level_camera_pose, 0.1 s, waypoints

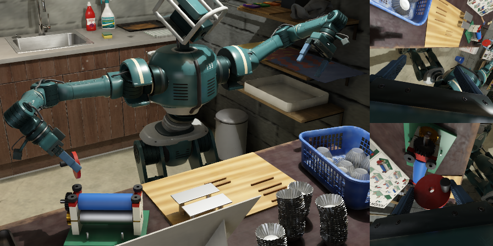R -324 643 1110, 63 78 3, -42 31 85, 78. L 478 505 1625, -51 79 -35, -72 -61 -32, 110. Base. Camera 851, 0 42 91, 100 0 0
R419661527563578503458531585078 L620626656449579465428439468110 B500500500

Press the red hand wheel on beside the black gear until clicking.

R403669519560580499496505600068 L620626656449579465427439468110
